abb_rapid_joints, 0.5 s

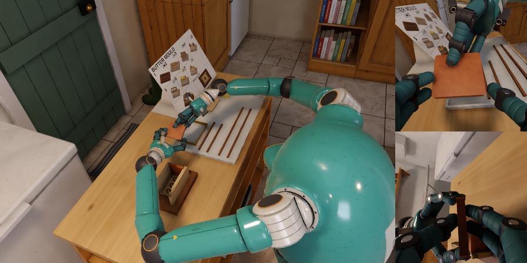R joints 60 51 -39 95 -81 40 -52, 581 -44 998, 36 85 -39, 15 -47 -87, 4, tips 0 -10 144, 12 11 146, -12 11 146. L joints 66 50 -52 90 123 -33 21, 566 -2 981, 24 -92 -31, -96 -18 -20, 69, tips 0 42 145, 12 -42 147, -12 -46 147. Torso joints 464. Base. Camera -61 648 1855, 44 -57 -69, -83 -56 -7
T_ROB_R: MoveAbsJ [59.8,51.2,-38.6,95.4,-81.3,40.2,-52.4], vmax, fine, tool0;
T_ROB_R: g_MoveTo 3.6;
T_ROB_R: Set_thumb [0.0,-9.8,144.1];
T_ROB_R: Set_index [11.5,10.9,146.2];
T_ROB_R: Set_middle [-11.5,11.0,146.1];
T_ROB_L: MoveAbsJ [65.9,50.0,-52.0,89.7,122.8,-33.3,21.1], vmax, fine, tool0;
T_ROB_L: g_MoveTo 69.0;
T_ROB_L: Set_thumb [0.0,42.2,145.3];
T_ROB_L: Set_index [11.5,-42.2,146.9];
T_ROB_L: Set_middle [-11.5,-45.7,146.8];
Set_torso [463.7];
Set_base [0.0,0.0,0.0];

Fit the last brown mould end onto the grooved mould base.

T_ROB_R: MoveAbsJ [65.4,51.8,-44.2,98.7,-90.4,40.8,-41.7], vmax, fine, tool0;
T_ROB_R: g_MoveTo 0.0;
T_ROB_R: Set_thumb [0.0,15.8,128.6];
T_ROB_R: Set_index [11.5,-10.9,135.2];
T_ROB_R: Set_middle [-11.5,-10.9,135.0];
T_ROB_L: MoveAbsJ [63.8,64.3,-48.0,95.8,128.1,-38.5,24.7], vmax, fine, tool0;
T_ROB_L: g_MoveTo 81.2;
T_ROB_L: Set_thumb [0.0,49.4,145.3];
T_ROB_L: Set_index [11.5,-48.9,146.8];
T_ROB_L: Set_middle [-11.5,-47.9,146.9];
Set_base [0.0,0.1,0.0];
